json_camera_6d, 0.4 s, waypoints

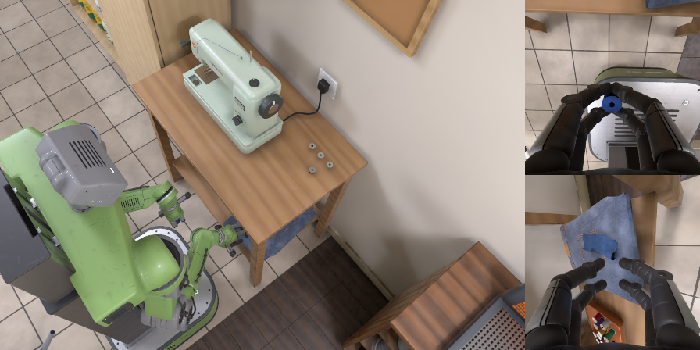R -90 248 1805, 52 5 85, -67 64 37, 18, tips 18 -17 147, 18 17 146, -18 17 147, -18 -17 147. L -350 177 1742, -3 44 90, 61 72 -33, 0, tips 19 4 147, 18 -7 147, -18 -6 146, -18 6 146. Camera 1831, 3 -45 -89
{"right": {"position": [-0.090, 0.248, 1.805], "rotation": [0.526, 0.767, -0.367, -0.673, 0.639, 0.372], "gripper": 0.018, "thumb": [0.018, -0.017, 0.147], "index": [0.018, 0.017, 0.146], "middle": [-0.018, 0.017, 0.147], "ring": [-0.018, -0.017, 0.147]}, "left": {"position": [-0.350, 0.177, 1.742], "rotation": [0.789, -0.541, 0.292, 0.614, 0.716, -0.332], "gripper": 0.000, "thumb": [0.019, 0.004, 0.147], "index": [0.018, -0.007, 0.147], "middle": [-0.018, -0.006, 0.146], "ring": [-0.018, 0.006, 0.146]}}

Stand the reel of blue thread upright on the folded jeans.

{"right": {"position": [-0.113, 0.256, 1.765], "rotation": [0.527, 0.769, -0.361, -0.783, 0.605, 0.146], "gripper": 0.018, "thumb": [0.018, -0.017, 0.147], "index": [0.018, 0.018, 0.147], "middle": [-0.018, 0.017, 0.146], "ring": [-0.018, -0.017, 0.147]}, "left": {"position": [-0.350, 0.176, 1.742], "rotation": [0.789, -0.541, 0.291, 0.614, 0.716, -0.332], "gripper": 0.000, "thumb": [0.019, -0.002, 0.144], "index": [0.018, 0.002, 0.143], "middle": [-0.018, 0.002, 0.143], "ring": [-0.018, -0.002, 0.143]}}
